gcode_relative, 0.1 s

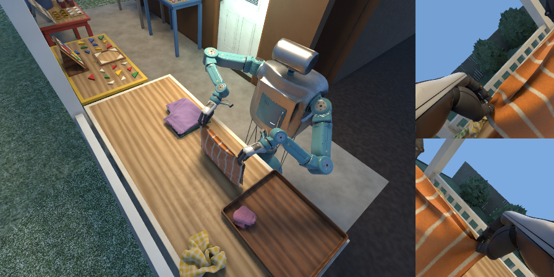R 558 -141 1060, 38 8 -92, 90 18 39, 2, tips 16 37 124, 22 52 126, 5 55 124. L 558 177 1062, 39 -8 -92, -90 19 -39, 1, tips 19 -38 123, 25 -53 125, 4 -54 125. Base. Camera 1086 535 1970, -41 -49 -77, -80 60 4

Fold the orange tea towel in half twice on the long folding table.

T1 G91 G1 X0.0 Y0.0 Z0.0 A0.0 B0.0 C0.0 S0.0
T2 G91 G1 X0.0 Y0.0 Z0.0 A0.0 B0.0 C0.0 S0.0
